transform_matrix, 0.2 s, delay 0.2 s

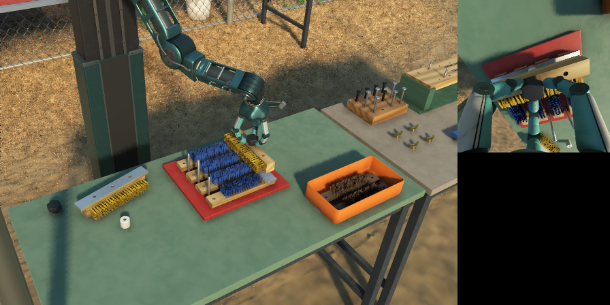R 468 222 127, 0 0 -100, 60 -80 0, 39, tips 0 -29 151, 24 14 151, -23 13 152. Base. Camera 1438 -613 1044, -63 48 -61, 58 81 4
matrix: 0.797 0.604 0.003 0.468 0.604 -0.797 -0.001 0.222 0.002 0.003 -1.000 0.127; gripper: 0.039; thumb: 0.000 -0.029 0.151; index: 0.024 0.014 0.151; middle: -0.023 0.013 0.152
base: 0.000 0.000 0.000

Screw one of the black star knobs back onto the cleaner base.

matrix: 0.578 0.816 -0.001 0.468 0.816 -0.578 0.003 0.223 0.002 -0.002 -1.000 0.127; gripper: 0.031; thumb: 0.000 -0.026 0.151; index: 0.018 0.010 0.150; middle: -0.017 0.010 0.151
